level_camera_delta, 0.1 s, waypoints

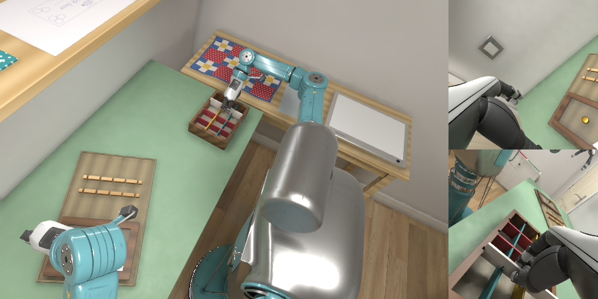R 194 894 836, -3 100 -4, -51 -5 -86, 0, tips 15 38 124, 22 52 125, 4 53 125. L -190 623 154, 0 100 0, 94 0 -34, 96, tips 15 12 123, 21 -106 124, 4 -106 125. Base. Camera 1779, 16 81 56, 98 -19 0

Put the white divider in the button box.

R501502500500500500501t502510497i499494498m500497499 L500500500 B500499500
